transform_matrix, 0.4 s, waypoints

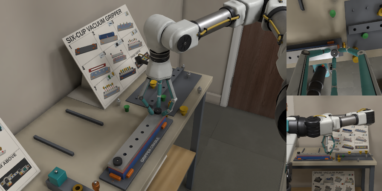R 463 -284 62, 1 0 -100, -63 -78 -1, 32, tips 0 -22 199, 20 11 199, -20 11 199. Base. Camera 149 382 659, 39 -71 -59, -88 -47 -2
matrix: 0.777 -0.629 0.015 0.463 -0.629 -0.778 -0.003 -0.284 0.014 -0.007 -1.000 0.062; gripper: 0.032; thumb: 0.000 -0.022 0.199; index: 0.020 0.011 0.199; middle: -0.020 0.011 0.199
base: 0.000 0.000 0.000

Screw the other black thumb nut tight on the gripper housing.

matrix: 0.590 -0.807 0.021 0.463 -0.807 -0.590 -0.002 -0.285 0.013 -0.016 -1.000 0.061; gripper: 0.009; thumb: 0.000 -0.018 0.199; index: 0.013 0.008 0.199; middle: -0.013 0.008 0.199
